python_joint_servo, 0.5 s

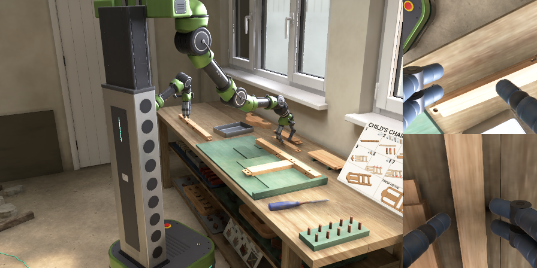R joints 4 35 46 -18 -44 -151, 722 -288 26, 0 1 -100, -91 41 0, 38, tips 0 -28 145, 12 27 146, -12 27 146. L joints -3 -7 122 -24 -82 -146, 458 244 140, 0 1 -100, 83 56 0, 51, tips 0 34 145, 12 -34 147, -12 -33 146. Torso joints 604. Base. Camera -1061 -1422 774, 66 68 -32, 71 -71 -3
right.servo_j([0.068, 0.605, 0.809, -0.319, -0.773, -2.629])
right.gripper.move(0.038)
right.move_thumb(0.000, -0.028, 0.145)
right.move_index(0.012, 0.027, 0.146)
right.move_middle(-0.012, 0.027, 0.146)
left.servo_j([-0.057, -0.121, 2.132, -0.412, -1.434, -2.552])
left.gripper.move(0.051)
left.move_thumb(0.000, 0.034, 0.145)
left.move_index(0.012, -0.034, 0.147)
left.move_middle(-0.012, -0.033, 0.146)
torso.move(0.604)
base.move(0.000, 0.000, 0.000)

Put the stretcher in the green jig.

right.servo_j([0.067, 0.636, 0.703, -0.346, -0.701, -2.592])
right.gripper.move(0.041)
right.move_thumb(0.000, -0.030, 0.146)
right.move_index(0.012, 0.029, 0.147)
right.move_middle(-0.012, 0.029, 0.147)
left.servo_j([-0.057, -0.119, 2.138, -0.411, -1.443, -2.556])
left.move_thumb(0.000, 0.035, 0.145)
torso.move(0.601)
